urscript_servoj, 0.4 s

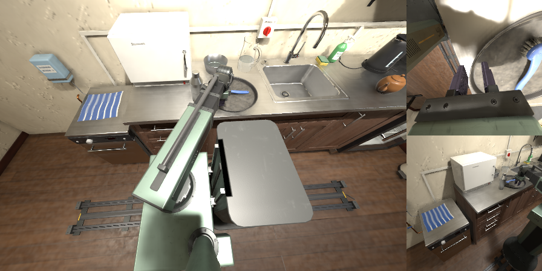R joints 116 66 66 0 -89 -117, -188 -479 991, 0 -1 -100, 1 -100 1, 30. Torso joints 704. Base. Camera -50 102 1570, -3 -52 -85, -100 7 0
servoj([2.0324, 0.066, 0.066, 0.0005, -1.5594, -2.0398])
rq_move(173)
set_torso([0.704])
set_base([0.000, 0.000, 0.0000])

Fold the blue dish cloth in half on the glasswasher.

servoj([2.0254, 0.049, 0.049, 0.0012, -1.5652, -2.0331])
